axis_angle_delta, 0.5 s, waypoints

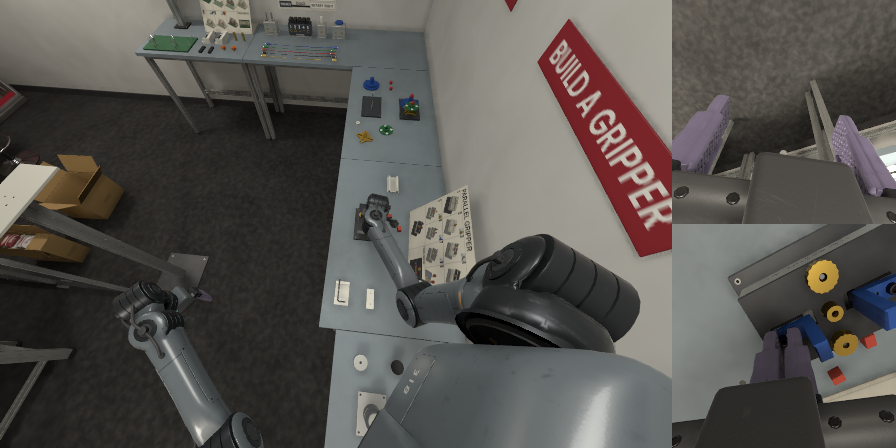R 368 -486 971, 7 -11 -99, 32 -94 12, 8. L 587 174 1116, 0 0 -100, 0 -100 0, 94. Base. Camera 200 -49 1851, 29 -35 -89, -77 -64 0

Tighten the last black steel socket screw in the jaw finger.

right position: 0.1 0.0 0.0; rotation: 0.07 -0.11 -0.99 56.8; gripper: 0.0
left position: 0.1 0.0 0.0
base: 0.0 0.0 0.0
